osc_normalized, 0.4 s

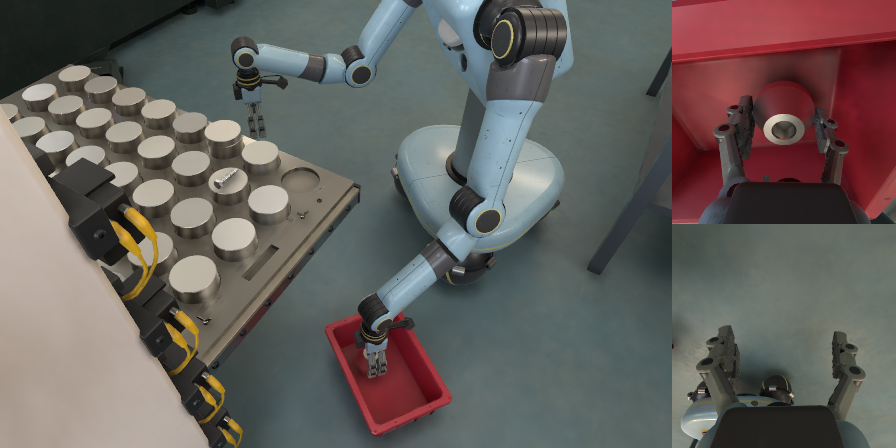R 628 -241 355, 0 0 -100, 0 -100 0, 104. L 441 411 39, 0 0 -100, 4 -100 0, 71. Camera 652 953 1204, -15 -66 -74, -97 22 -1

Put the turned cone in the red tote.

[0.000, 0.000, 0.000, 0.000, 0.000, 0.000, -1.00, -0.001, 0.006, -0.074, -0.006, 0.004, 0.017, -0.18]
